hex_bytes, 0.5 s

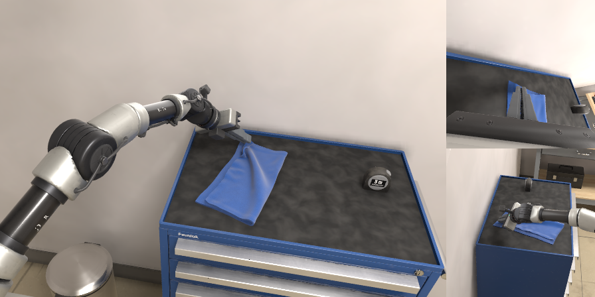R 115 725 1016, 65 65 39, 76 -53 -38, 3. Camera 1721, 4 60 80, 100 -6 0

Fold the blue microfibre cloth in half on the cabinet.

882818885800800800FE9
